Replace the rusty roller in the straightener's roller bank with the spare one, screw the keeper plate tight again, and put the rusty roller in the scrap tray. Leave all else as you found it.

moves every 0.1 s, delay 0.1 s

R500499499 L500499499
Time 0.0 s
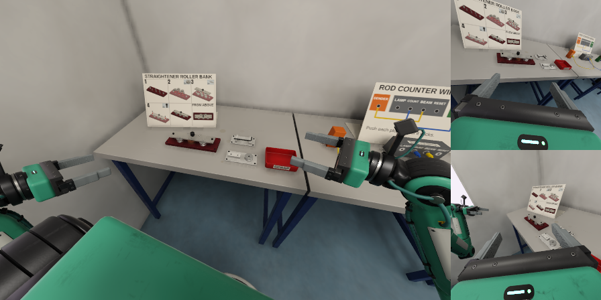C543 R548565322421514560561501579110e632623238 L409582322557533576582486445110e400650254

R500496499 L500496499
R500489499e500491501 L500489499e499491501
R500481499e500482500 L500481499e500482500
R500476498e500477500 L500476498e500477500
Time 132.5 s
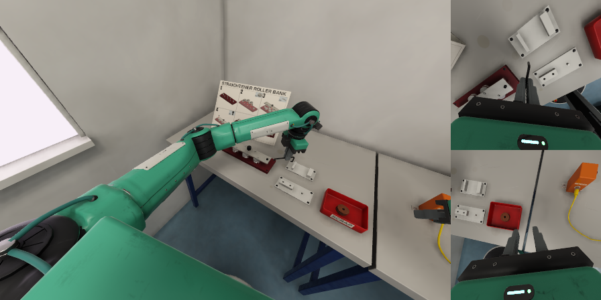C543 R632600291513590542595500470030e655560180 L564619365500600500531500405004e470581349

L457504509499451500500e462504508
L464513507500458500500e469513503
L472514505500467500500
L484509503500481500500
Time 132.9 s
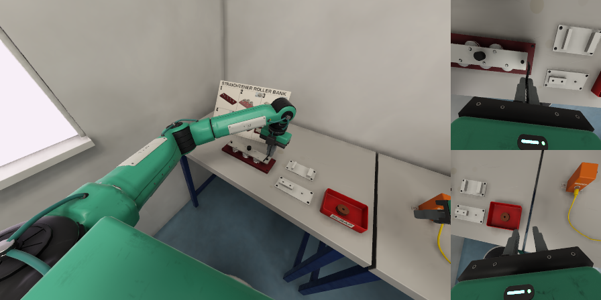C543 R632600291513590542595500470030e655560180 L548621369500600500583500444004e456584351

L494503501500493500500
hold
hold
L498499500
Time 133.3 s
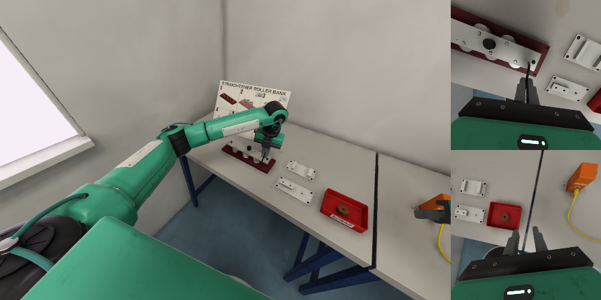C543 R632600291513590542595500470030e655560180 L545623370500600500589500454004e455585351

L498499500500500500500
hold
L499499499
hold
L501501497
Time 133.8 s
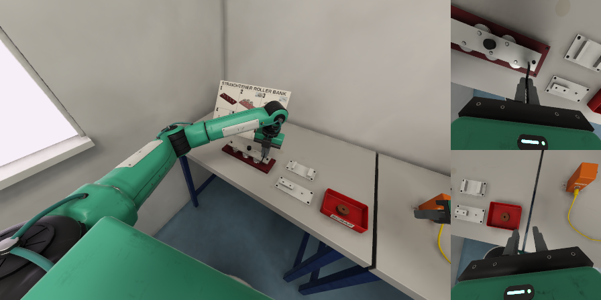C543 R632600291513590542595500470030e655560180 L545623370500600500589500454004e455585351

L504504495
L506507495
L505508496
L503506497
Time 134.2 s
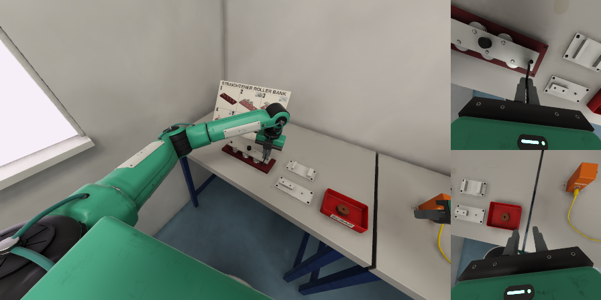C543 R632600291513590542595500470030e655560180 L547625368500600500589500454004e457587351

L500504498
hold
hold
hold
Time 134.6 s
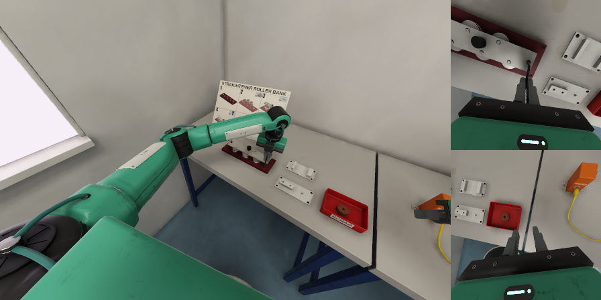C543 R632600291513590542595500470030e655560180 L548627368500600500589500454004e457587351

L497500500499501500500
L496500500499505500500
L496500501500509501500
L495500502500514501500
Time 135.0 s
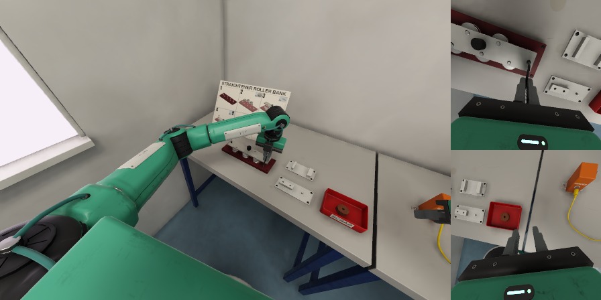C543 R632600291513590542595500470030e655560180 L547627368500600500584500445004e456587351

L494500502500517500500
L494499503500518500500
L494499503500519500500
L494499503500519501500
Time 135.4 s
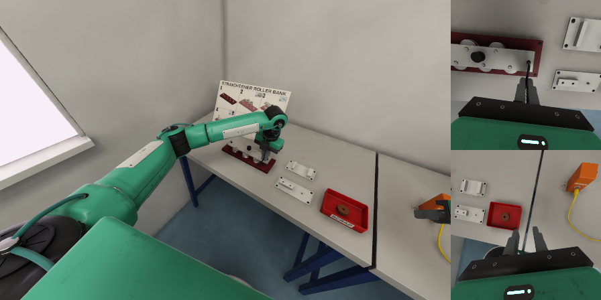C543 R632600291513590542595500470030e655560180 L545627370501600500565499424004e454585351

L495500504500518501500
L495501504500518501500
L495501504500518500500
L495501504500519500500
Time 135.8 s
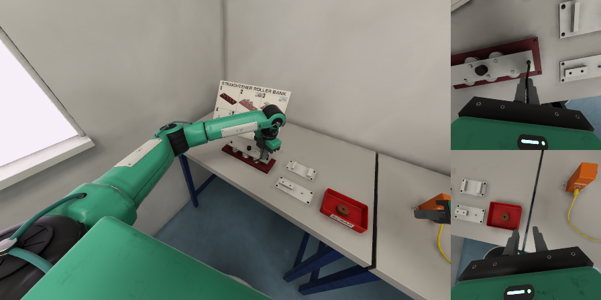C543 R632600291513590542595500470030e655560180 L544627372501600500543500410004e453584352

L496501505500519501500
L496501505500519501500
L497501505500519501500
L497500505500519501500
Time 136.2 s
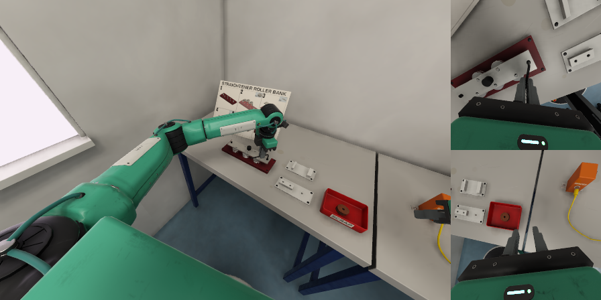C543 R632600291513590542595500470030e655560180 L543627375500600500516500401004e452582353

L498500504500516501500
L498500502
L498500500500503500500
hold
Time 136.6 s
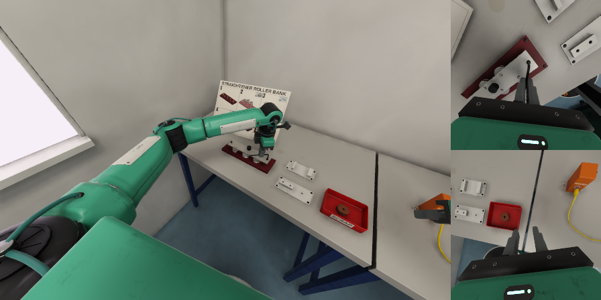C543 R632600291513590542595500470030e655560180 L543627375500600500505500400004e452581353

hold
L498500500500502500500
L498500502500507500500
L498500503500512501500
L499500504500516501500
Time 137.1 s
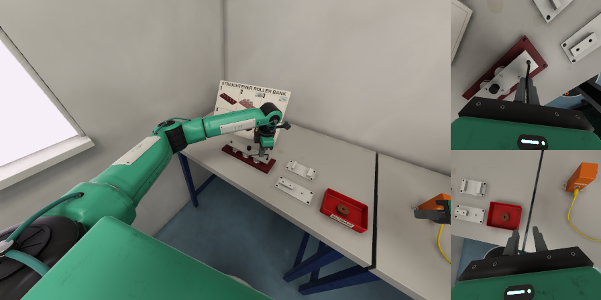C543 R632600291513590542595500470030e655560180 L543627376500600499499499400004e452581353

L498501505501519500500
L499501505501520500500
L500500506500520501500
L500500505500520501500
